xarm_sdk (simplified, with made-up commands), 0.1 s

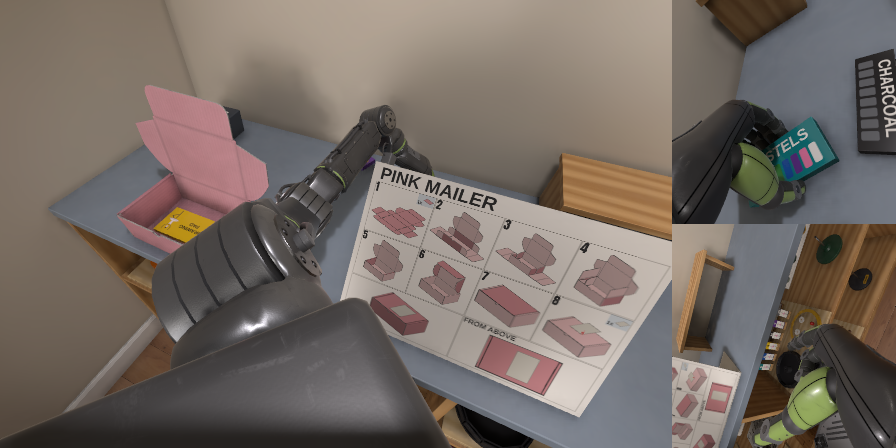R 316 -314 130, 11 99 -13, 83 -16 -53, 72, tips 15 -12 123, 15 106 123, 6 44 75, -10 41 66, -21 39 59. L 480 553 15, 0 0 -100, -90 44 0, 52, tips 15 -13 124, 21 -79 125, 4 -80 125, -12 -80 122, -27 -83 110. Base. Head 66 48. Camera 52 73 578, 27 61 -74, 91 -41 0
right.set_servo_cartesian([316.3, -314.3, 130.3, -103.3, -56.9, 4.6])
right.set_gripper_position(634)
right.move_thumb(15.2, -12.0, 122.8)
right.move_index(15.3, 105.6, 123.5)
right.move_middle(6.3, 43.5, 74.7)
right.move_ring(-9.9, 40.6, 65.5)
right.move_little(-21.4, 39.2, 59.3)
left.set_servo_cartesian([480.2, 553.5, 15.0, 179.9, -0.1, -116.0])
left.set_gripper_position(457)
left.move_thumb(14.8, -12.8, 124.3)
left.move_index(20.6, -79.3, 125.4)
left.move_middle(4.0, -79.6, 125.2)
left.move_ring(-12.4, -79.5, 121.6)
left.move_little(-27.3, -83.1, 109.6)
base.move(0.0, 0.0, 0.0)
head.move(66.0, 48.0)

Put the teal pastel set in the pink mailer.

right.set_servo_cartesian([316.0, -314.2, 130.3, -103.2, -56.8, 4.6])
right.set_gripper_position(635)
right.move_thumb(15.5, -12.2, 122.7)
right.move_index(15.6, 105.1, 124.2)
right.move_middle(6.3, 43.7, 75.5)
right.move_ring(-10.0, 40.6, 65.3)
right.move_little(-21.1, 39.3, 59.1)
left.set_servo_cartesian([479.5, 553.5, 25.3, 179.9, -0.1, -116.0])
left.set_gripper_position(326)
left.move_thumb(16.6, -53.9, 111.5)
left.move_index(20.0, -55.1, 120.4)
left.move_middle(3.8, -65.3, 122.1)
left.move_ring(-11.9, -72.5, 120.6)
left.move_little(-27.4, -83.1, 109.6)
base.move(0.1, -0.1, 0.0)
